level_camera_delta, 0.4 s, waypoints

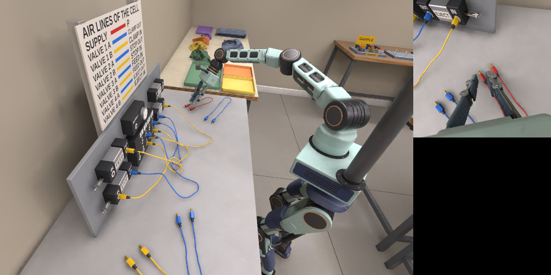R -17 630 1122, -47 85 -24, -46 0 89, 25. Base. Camera 692, 5 62 78, 100 -8 0

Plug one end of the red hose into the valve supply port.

R495539497499494499504 B500500500
